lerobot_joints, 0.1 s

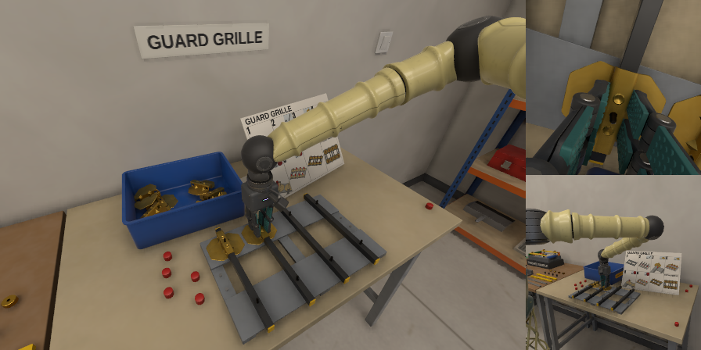R joints 80 81 72 114 77 65 73, 554 -503 45, 0 0 -100, 60 80 0, 20. Torso joints 749. Base. Camera 374 -73 555, 30 -75 -58, -92 -38 1
{"j1.pos": 79.8, "j2.pos": 80.8, "j3.pos": 72.3, "j4.pos": 113.7, "j5.pos": 76.5, "j6.pos": 65.3, "j7.pos": 72.8, "grip.pos": 18, "t1.pos": 748.5, "forward.pos": 0.0, "left.pos": 0.0, "turn_left.pos": 0.0}

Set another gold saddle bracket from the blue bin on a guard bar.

{"j1.pos": 79.7, "j2.pos": 80.8, "j3.pos": 72.2, "j4.pos": 113.6, "j5.pos": 76.6, "j6.pos": 65.2, "j7.pos": 72.7, "grip.pos": 31, "t1.pos": 748.6, "forward.pos": -0.1, "left.pos": 0.0, "turn_left.pos": 0.0}
